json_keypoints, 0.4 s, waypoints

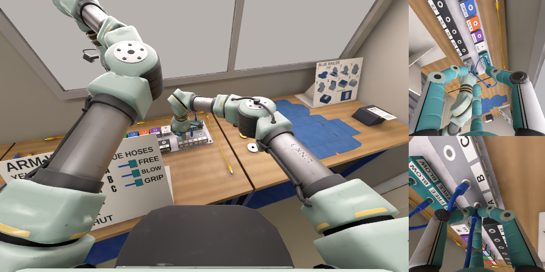R 604 120 68, 21 12 -97, -78 63 -9, 7, tips 0 -13 144, 8 5 143, -9 7 143. L 612 277 335, 15 -17 -98, 89 45 6, 38, tips 0 27 147, 23 -13 146, -23 -14 147. Base. Head 0 46. Camera 106 2 578, 69 0 -72, 0 -100 0
{"right": {"points": [578.7, 105.8, 184.8, 614.2, 111.8, 69.5, 593.3, 128.7, 67.1], "thumb": [0.0, -12.9, 143.5], "index": [8.5, 5.2, 142.7], "middle": [-9.4, 6.8, 142.6]}, "left": {"points": [594.2, 297.0, 451.5, 637.9, 290.0, 336.2, 585.8, 264.0, 332.8], "thumb": [0.0, 27.4, 146.7], "index": [23.4, -13.4, 146.5], "middle": [-23.5, -13.8, 146.7]}, "base": [0.0, 0.0, 0.000], "head": [0.001, 0.800]}

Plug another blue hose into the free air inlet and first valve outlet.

{"right": {"points": [579.8, 104.0, 165.9, 619.9, 105.7, 50.9, 587.8, 132.0, 47.6], "thumb": [0.0, 12.0, 127.3], "index": [-19.7, -11.7, 116.7], "middle": [18.8, -10.9, 117.7]}, "left": {"points": [595.3, 296.8, 450.9, 638.7, 289.9, 335.6, 586.8, 264.0, 332.2], "thumb": [0.0, 27.6, 146.6], "index": [23.3, -13.3, 146.5], "middle": [-23.8, -13.9, 146.8]}}
